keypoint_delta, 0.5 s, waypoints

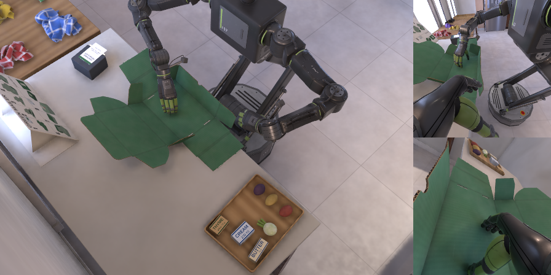R -137 1710 1172, 0 100 -2, 28 -2 -96, 85, tips 14 -5 124, 21 95 126, 4 94 124, -13 97 121, -28 97 106. L 223 1546 978, 30 86 42, 85 -4 -53, 96, tips 15 12 123, 21 -105 124, 4 -105 125, -12 -106 122, -28 -103 103. Base. Camera 2506, 1 87 50, 100 -1 0

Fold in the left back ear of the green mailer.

R499515505504501494502499502t501504501i500500500m500501501r500500500l500501500 L426478498446533483483498490t500491501i500510501m500510500r500509500l500505503 B500500500
